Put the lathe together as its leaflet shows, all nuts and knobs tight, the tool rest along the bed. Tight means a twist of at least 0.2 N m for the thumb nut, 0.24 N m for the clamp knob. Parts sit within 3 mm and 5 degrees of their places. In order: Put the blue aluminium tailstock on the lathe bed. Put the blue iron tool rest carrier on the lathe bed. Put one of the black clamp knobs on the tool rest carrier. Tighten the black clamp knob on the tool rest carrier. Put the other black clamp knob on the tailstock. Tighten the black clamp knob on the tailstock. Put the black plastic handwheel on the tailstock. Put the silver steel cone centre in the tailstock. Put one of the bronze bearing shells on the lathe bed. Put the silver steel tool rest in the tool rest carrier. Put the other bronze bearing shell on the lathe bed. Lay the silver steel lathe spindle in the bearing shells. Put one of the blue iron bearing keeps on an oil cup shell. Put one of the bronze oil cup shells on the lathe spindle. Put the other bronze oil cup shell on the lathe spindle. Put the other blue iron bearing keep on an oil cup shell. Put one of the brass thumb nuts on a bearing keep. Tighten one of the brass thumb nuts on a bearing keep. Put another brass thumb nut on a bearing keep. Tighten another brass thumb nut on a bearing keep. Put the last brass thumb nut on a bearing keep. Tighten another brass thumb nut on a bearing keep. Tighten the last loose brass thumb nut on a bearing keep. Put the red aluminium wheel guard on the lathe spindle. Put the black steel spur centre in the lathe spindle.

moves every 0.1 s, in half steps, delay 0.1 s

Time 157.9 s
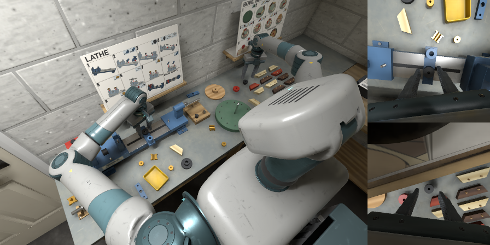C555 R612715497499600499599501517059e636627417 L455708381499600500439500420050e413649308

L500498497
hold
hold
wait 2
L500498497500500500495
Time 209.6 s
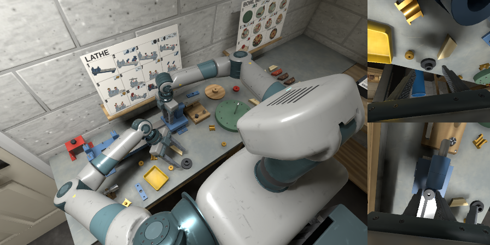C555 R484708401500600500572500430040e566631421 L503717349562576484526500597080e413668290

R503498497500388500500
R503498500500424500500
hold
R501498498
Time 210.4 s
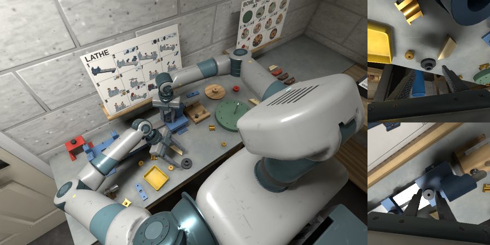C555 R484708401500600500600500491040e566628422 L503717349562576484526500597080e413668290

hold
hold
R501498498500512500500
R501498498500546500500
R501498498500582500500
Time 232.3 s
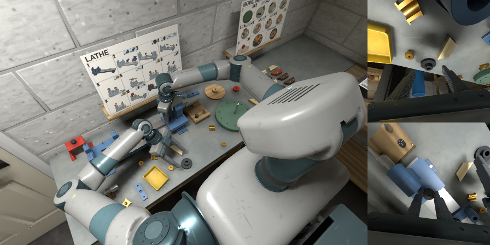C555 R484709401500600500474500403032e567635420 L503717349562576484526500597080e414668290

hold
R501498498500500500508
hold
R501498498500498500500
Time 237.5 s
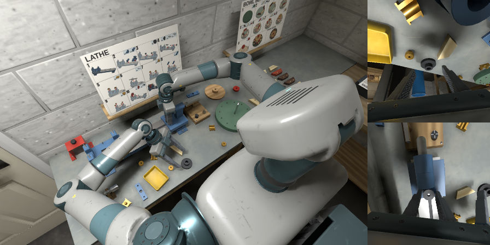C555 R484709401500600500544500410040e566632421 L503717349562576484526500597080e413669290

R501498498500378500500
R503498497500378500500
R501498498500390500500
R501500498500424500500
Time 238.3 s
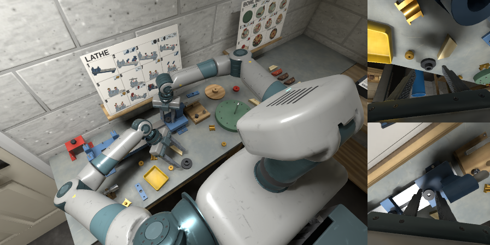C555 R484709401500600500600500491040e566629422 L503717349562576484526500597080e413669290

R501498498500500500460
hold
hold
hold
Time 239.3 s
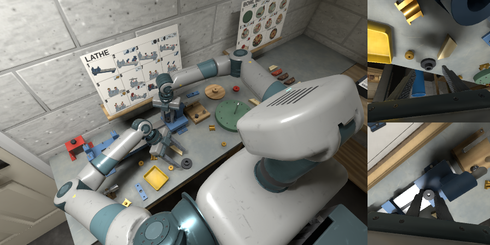C555 R484709401500600500598500482032e566629422 L503717349562576484526500597080e413669290

R501498498500530500500
R501498498500530500500
R501498498500530500500
R501498498500530500500
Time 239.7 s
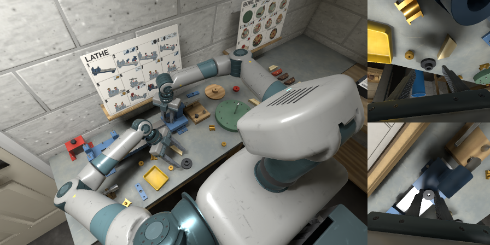C555 R484709401500600500594500466032e566629422 L503717349562576484526500597080e413669290

R501498498500532500500
R501498498500532500500
R501498498500530500500
R501498498500530500500
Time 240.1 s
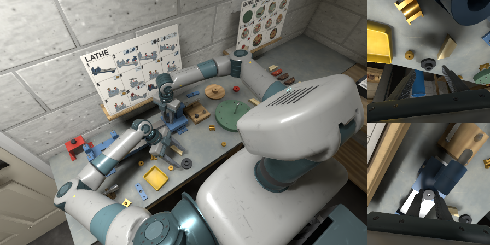C555 R484709401500600500586500449032e566630421 L503717349562576484526500597080e413669290

R501498498500530500500
R501498498500530500500
R501498498500530500500
R501498498500530500500
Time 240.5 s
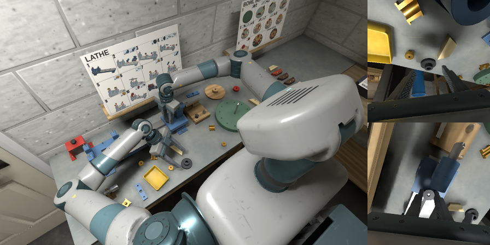C555 R484709401500600500576500436032e566630421 L503717349562576484526500597080e413669290

R501498498500532500500
R503498500500530500500
R503498500500530500500
R503498500500530500500
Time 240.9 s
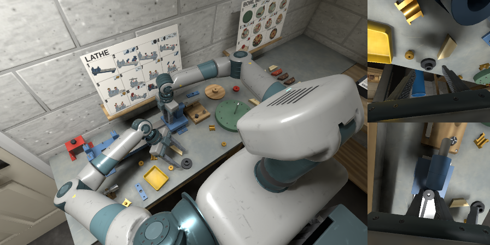C555 R484709401500600500564500423032e566631421 L503717349562576484526500597080e413669290

R501496498500532500500
R501496498500532500500
R501498498500530500500
R501498498500530500500
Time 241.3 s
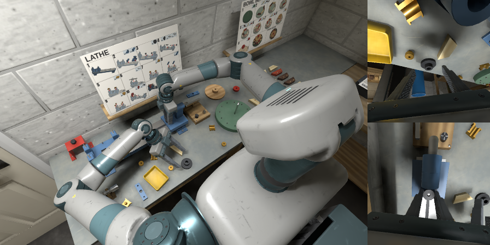C555 R484709401500600500549500413032e567632421 L503717349562576484526500597080e413669290

R501498498500530500500
R501496498500530500500
R501496498500530500500
R501496498500530500500
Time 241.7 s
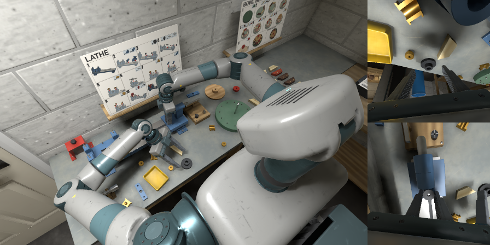C555 R484709401500600500534500406032e567633421 L503717349562576484526500597080e413669290

R501496498500530500500
R501496498500530500500
R501496498500530500500
R501496498500532500500
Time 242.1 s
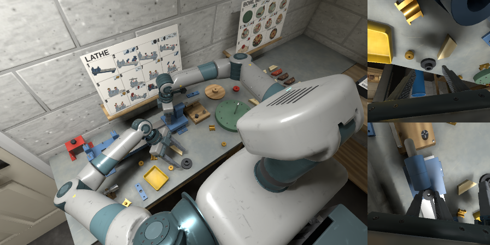C555 R484709401500600500517500401032e567633421 L503717349562576484526500597080e413669290

R501496498498532499500
R501496498498530499500
R501496498500530500500
R501496498500530500500
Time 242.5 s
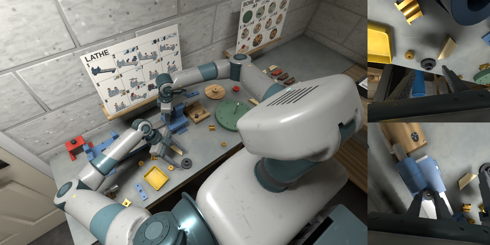C555 R484709401500600500500500400032e567634421 L503717349562576484526500597080e413669290

R501496498500530500500
R501496498500530500500
R501496498500530500500
R501496498500524500500
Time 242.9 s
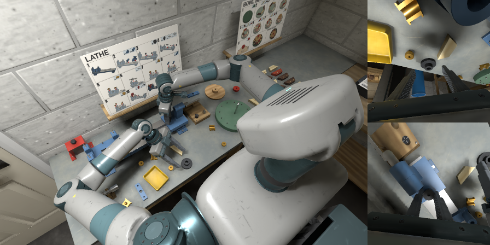C555 R484709401500600500482500402032e567635421 L503717349562576484526500597080e413669290

hold
hold
hold
hold
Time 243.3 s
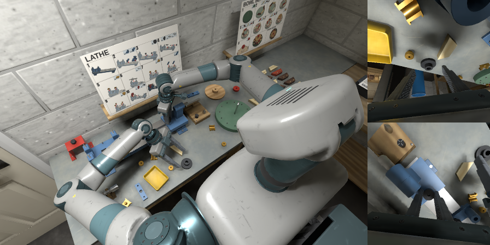C555 R484709401500600500474500403032e567635420 L503717349562576484526500597080e413669290

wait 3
R501494498
hold
hold
R501494498499500502514
R501494498499500502508
hold
R503500497500500500500
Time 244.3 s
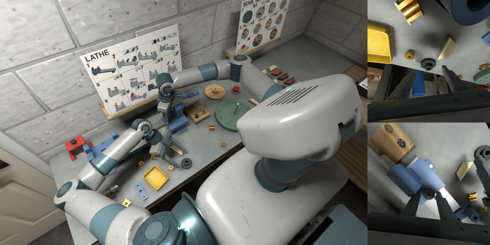C555 R484708401500600500474500403040e567635421 L503717349562576484526500597080e413669290

R503500497500488500500
R503500497500454500500
R503498497500418500500
R503498497500392500500e493478502
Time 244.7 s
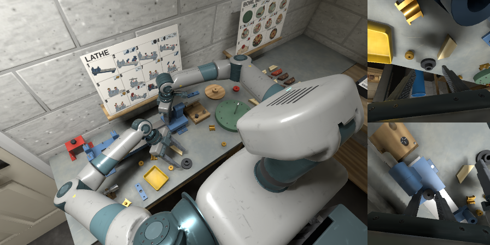C555 R484709401500600500487500401040e567635421 L503717349562576484526500597080e413669290

R501498498500382500500
R501498498500378500500
R501498498500378500500
R501498498500378500500
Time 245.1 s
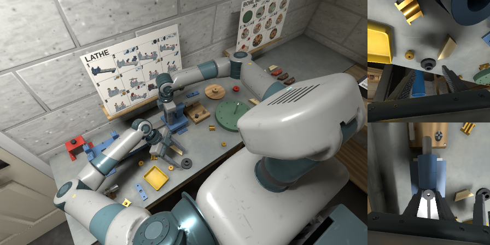C555 R484709401500600500551500414040e566632421 L503717349562576484526500597080e414668290

R501498498500378500500
R501498498500378500500
R501498498500388500500
R501498498500424500500
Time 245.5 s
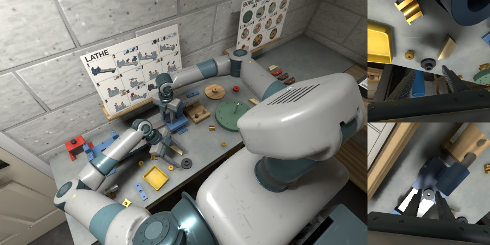C555 R484709401500600500594500467040e566629421 L503717349562576484526500597080e414668290

R501500498500460500500
hold
hold
hold
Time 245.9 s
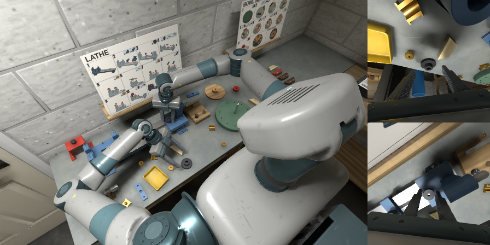C555 R484709401500600500600500491040e566628421 L503717349562576484526500597080e414668290

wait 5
R501500498500500500460
hold
hold
hold
R501498498500504500500
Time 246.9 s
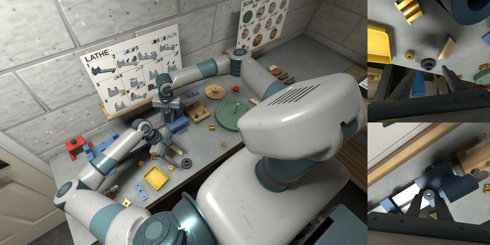C555 R484709401500600500600500491033e566628421 L503717349562576484526500597080e414668290

R503498500502512501500
R503498500502520501500
R503498500500528500500
R503498500500530500500
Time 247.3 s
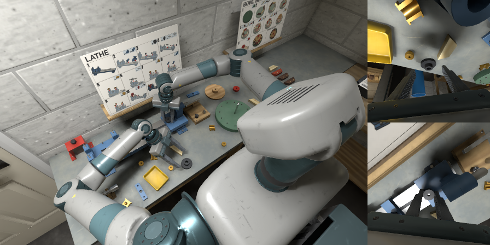C555 R484709401500600500599500484033e566628421 L503717349562576484526500597080e414668290

R501498498500530500500
R501498498500530500500
R501498498500530500500
R501498498500532500500
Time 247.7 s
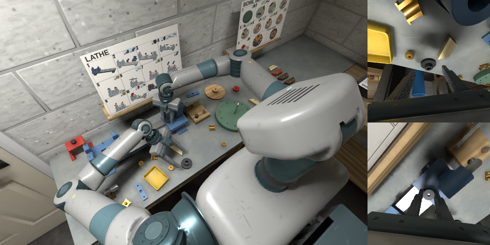C555 R484709401500600500595500468033e566629421 L503717349562576484526500597080e414668290

R501498498500530500500
R501498498502530501500
R501498498502530501500
R501498498500530500500
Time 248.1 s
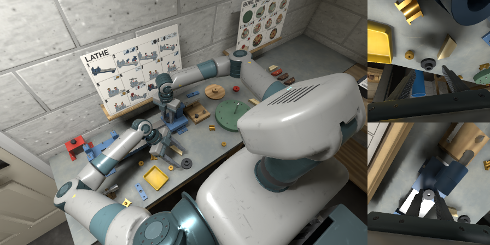C555 R484709401500600500588500452033e566630421 L503717349562576484526500597080e414668290

R501498498500532500500
R501498498500530500500
R501498498500530500500
R501498498500530500500
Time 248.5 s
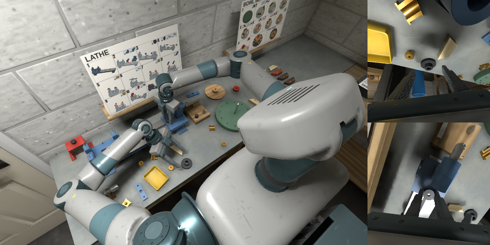C555 R484709401500600500578500437033e566631421 L503717349562576484526500597080e414668290

R501498498500530500500
R501498498500532500500
R501498498500532500500
R501498498500530500500
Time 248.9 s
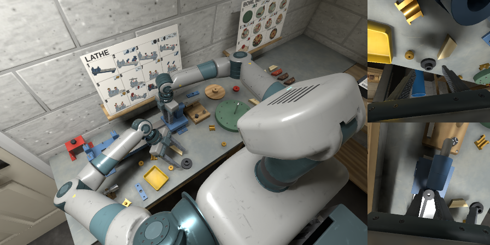C555 R484709401500600500566500424033e566631421 L503717349562576484526500597080e414668290

R501498498500530500500
R501498498500530500500
R501498498500530500500e497498500
R501498498500530500500
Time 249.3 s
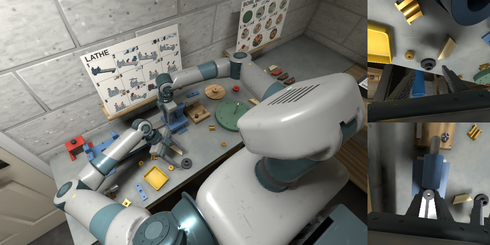C555 R484709401500600500551500414033e566632421 L503717349562576484526500597080e414668290

R501498498500530500500
R501498498500530500500
R501498498500530500500
R501498498500530500500
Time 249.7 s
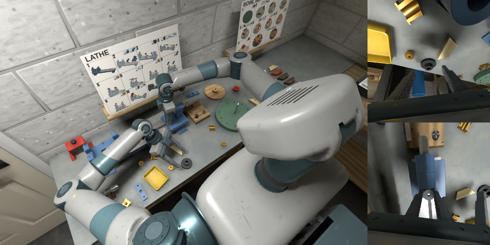C555 R484709401500600500536500407033e566632421 L503717349562576484526500597080e413668290

R501498498500532500500
R501498498500532500500
R501498498500532500500
R503498497500528500500
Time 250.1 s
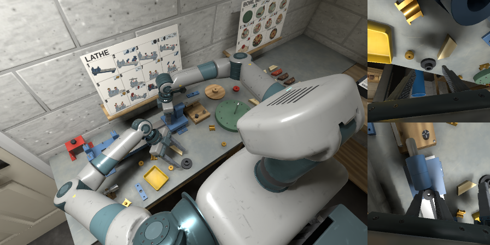C555 R484709401500600500519500402033e566633421 L503717349562576484526500597080e413668290

R503498497500522500500
R503498497500516500500
R503498497500514500500
R503498497500512500500
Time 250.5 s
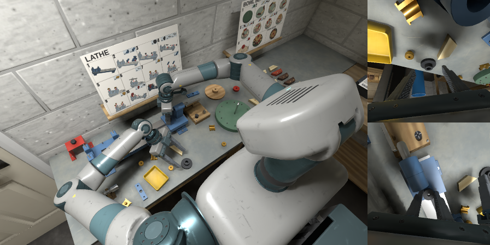C555 R484709401500600500507500400033e567633421 L503717349562576484526500597080e413668290

R503498497500512500500
R501498498500498500500
hold
hold
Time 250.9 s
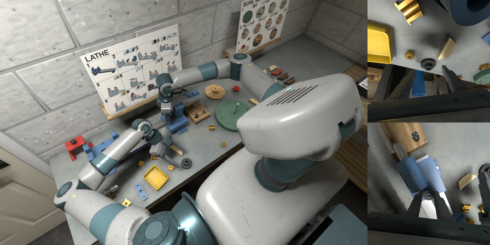C555 R484709401500600500503500400033e567634421 L503717349562576484526500597080e413668290

hold
hold
R501498498500500500500
R501498498500504500500
R501498498500506500500
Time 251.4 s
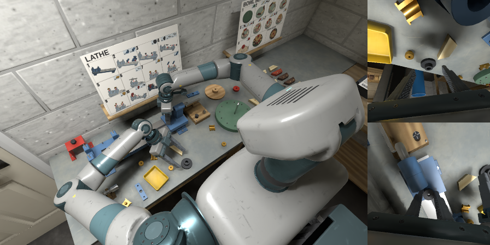C555 R484709401500600500505500400033e567633421 L503717349562576484526500597080e413668290

R501498498500510500500
R501498498500498500500
R501498498500496500500
hold
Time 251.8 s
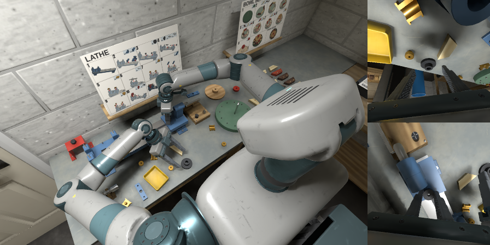C555 R484709401500600500503500400033e567634421 L503717349562576484526500597080e413668290

hold
hold
R501498498500502500500
R501498498500504500500
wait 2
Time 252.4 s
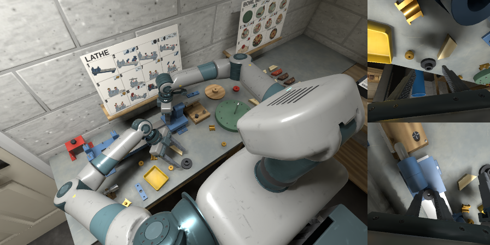C555 R484709401500600500504500400033e567634421 L503717349562576484526500597080e413668290

hold
R501498498500504500500
R500498497500506500500
hold
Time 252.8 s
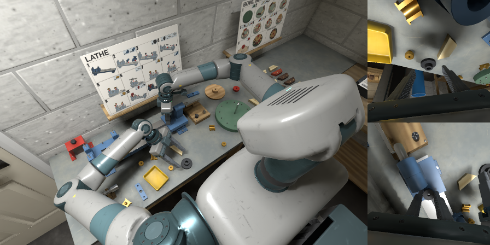C555 R484709401500600500503500400033e567634421 L503717349562576484526500597080e413668290

hold
hold
R501498498500504500500
R501498498500506500500
hold
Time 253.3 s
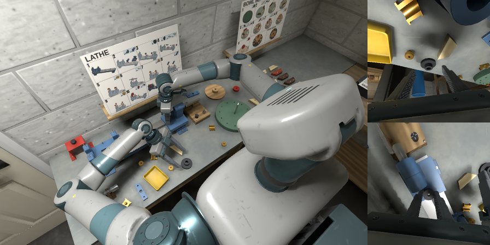C555 R484709401500600500501500400033e566634421 L503717349562576484526500597080e413668290

hold
hold
R501498498500506500500
hold
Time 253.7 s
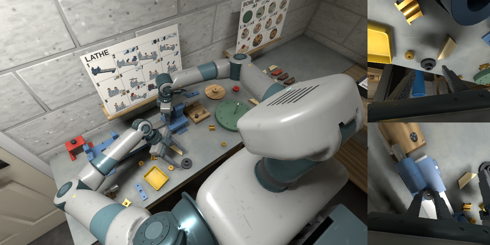C555 R484709401500600500499500400033e566634421 L503717349562576484526500597080e413668290

R501498498500506500500
hold
hold
hold
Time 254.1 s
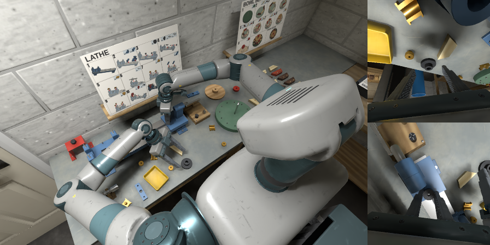C555 R484709401500600500497500400033e566634421 L503717349562576484526500597080e413668290

R501498498500504500500
R501498498500506500500
hold
hold
hold
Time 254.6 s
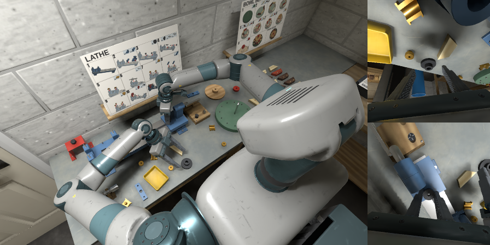C555 R484709401500600500495500400033e566634421 L503717349562576484526500597080e413668290

R501498498500504500500
R501498498500506500500
hold
hold
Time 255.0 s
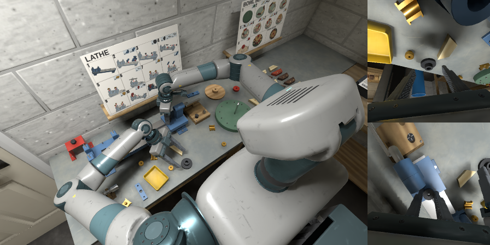C555 R484709401500600500494500400033e566634421 L503717349562576484526500597080e413668290

hold
R503498497500506500500
hold
R503498497500506500500
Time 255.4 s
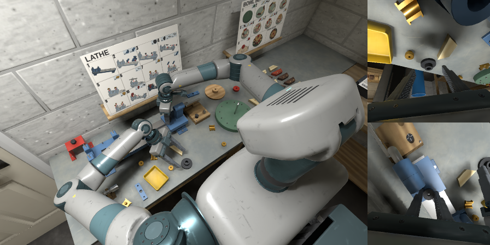C555 R484709401500600500492500400033e566634421 L503717349562576484526500597080e413668290

hold
hold
hold
R501498498500504500500
R501498498500506500500
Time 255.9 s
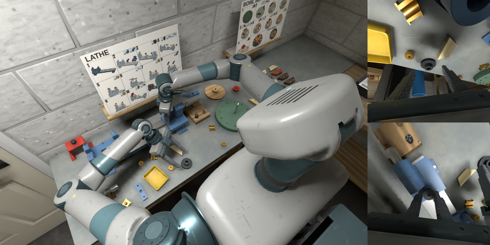C555 R484709401500600500491500400033e566634421 L503717349562576484526500597080e413668290

hold
hold
hold
R501498498499504502500
R501498498499506502500
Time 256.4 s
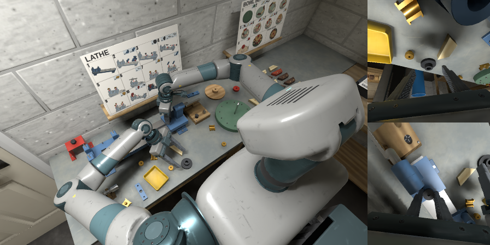C555 R484709401501600500489500401032e566634421 L503717349562576484526500597080e413668290

hold
R501498498500504500500
hold
hold
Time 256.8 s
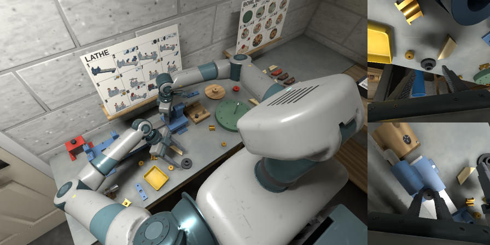C555 R484709401500600499486499401032e567634421 L503717349562576484526500597080e413668290

hold
R501498498500504500500
hold
R501498498500504500500
hold
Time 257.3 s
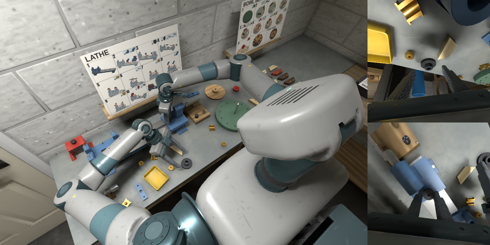C555 R484709401500600500485500401032e567634421 L503717349562576484526500597080e413668290

hold
R501498498500504500500
R503498497500506500500
hold
hold
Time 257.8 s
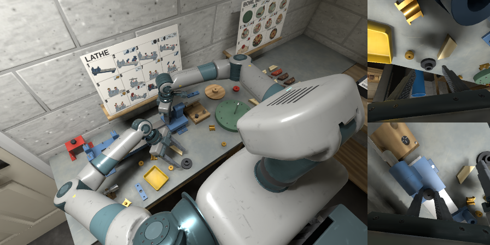C555 R484709401500600500483500401032e567635421 L503717349562576484526500597080e413668290

R501498498500502500500
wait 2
R501498498500504500500
hold
R501498498500504500500
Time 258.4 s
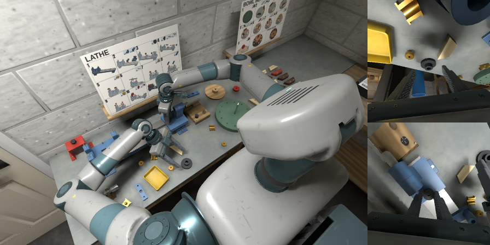C555 R484709401500600500481500402032e567635421 L503717349562576484526500597080e413668290

hold
hold
R501498498500504500500
R501498498500506500500
hold
